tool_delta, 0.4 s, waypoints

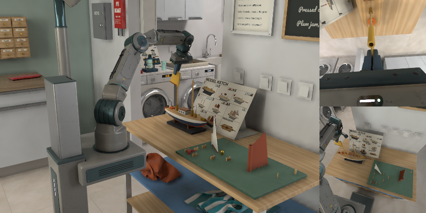R 96 353 1931, -22 92 32, -82 0 -57, 2. Camera 671, 0 28 96, 100 0 0

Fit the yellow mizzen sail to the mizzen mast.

R499500509500507501498
